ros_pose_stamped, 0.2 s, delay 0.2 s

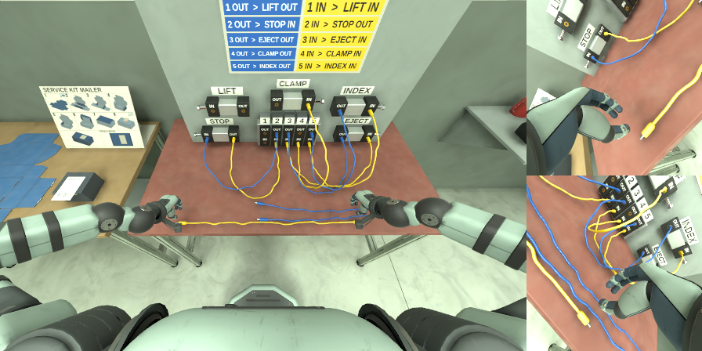R 429 -337 923, 3 -10 -99, 99 12 2, 21, tips 13 23 104, 20 56 106, 5 56 105, -8 34 56. L 421 317 906, 3 9 -100, -100 6 -3, 21, tips 13 -22 104, 20 -56 105, 5 -56 106, -8 -34 55. Base. Head 0 54. Camera 125 0 1547, 58 0 -81, 0 -100 0
right_pose: {position: {x: 0.4287, y: -0.3365, z: 0.9231}, orientation: {x: 0.662, y: 0.748, z: -0.027, w: 0.044}}
right_gripper: {position: 0.0207}
right_thumb: {thumb_x: 0.0133, thumb_y: 0.0228, thumb_z: 0.1039}
right_index: {index_x: 0.0198, index_y: 0.0561, index_z: 0.1055}
right_middle: {middle_x: 0.0051, middle_y: 0.0561, middle_z: 0.1052}
right_ring: {ring_x: -0.0082, ring_y: 0.0340, ring_z: 0.0555}
left_pose: {position: {x: 0.4206, y: 0.3171, z: 0.9061}, orientation: {x: -0.685, y: 0.727, z: 0.020, w: 0.041}}
left_gripper: {position: 0.0211}
left_thumb: {thumb_x: 0.0127, thumb_y: -0.0222, thumb_z: 0.1045}
left_index: {index_x: 0.0198, index_y: -0.0559, index_z: 0.1054}
left_middle: {middle_x: 0.0050, middle_y: -0.0559, middle_z: 0.1056}
left_ring: {ring_x: -0.0085, ring_y: -0.0342, ring_z: 0.0555}
base: {forward: 0.0000, left: 0.0000, turn_left: 0.000}
head: {pan: 0.002, tilt: 0.947}

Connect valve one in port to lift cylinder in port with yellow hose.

right_pose: {position: {x: 0.4226, y: -0.3651, z: 0.8737}, orientation: {x: 0.697, y: 0.715, z: -0.027, w: 0.035}}
right_gripper: {position: 0.0208}
right_thumb: {thumb_x: 0.0134, thumb_y: 0.0225, thumb_z: 0.1040}
right_index: {index_x: 0.0197, index_y: 0.0561, index_z: 0.1055}
right_middle: {middle_x: 0.0049, middle_y: 0.0562, middle_z: 0.1055}
right_ring: {ring_x: -0.0082, ring_y: 0.0340, ring_z: 0.0550}
left_pose: {position: {x: 0.4155, y: 0.3223, z: 0.8704}, orientation: {x: -0.704, y: 0.709, z: 0.022, w: 0.036}}
left_gripper: {position: 0.0210}
left_thumb: {thumb_x: 0.0126, thumb_y: -0.0223, thumb_z: 0.1045}
left_index: {index_x: 0.0199, index_y: -0.0559, index_z: 0.1054}
left_middle: {middle_x: 0.0050, middle_y: -0.0558, middle_z: 0.1056}
left_ring: {ring_x: -0.0084, ring_y: -0.0336, ring_z: 0.0550}
base: {forward: -0.0001, left: -0.0001, turn_left: 0.000}
